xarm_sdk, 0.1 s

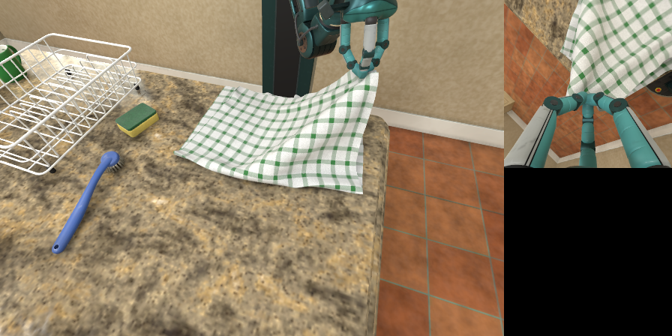R 450 280 186, 27 20 -94, -93 -19 -31, 0, tips 0 -8 152, 2 1 150, -9 5 151. Camera 988 247 498, -57 -24 -79, -34 94 -4
arm.set_servo_cartesian([450.4, 280.1, 185.5, -161.7, 8.0, -75.8])
arm.set_gripper_position(0)
arm.move_thumb(0.0, -8.1, 152.3)
arm.move_index(2.2, 1.3, 150.3)
arm.move_middle(-9.1, 5.2, 151.0)

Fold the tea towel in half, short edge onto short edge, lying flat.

arm.set_servo_cartesian([450.5, 280.1, 185.0, -161.8, 7.9, -75.9])
arm.set_gripper_position(204)
arm.move_thumb(0.0, 20.8, 132.0)
arm.move_index(-27.3, -16.5, 120.8)
arm.move_middle(22.5, -12.8, 122.3)
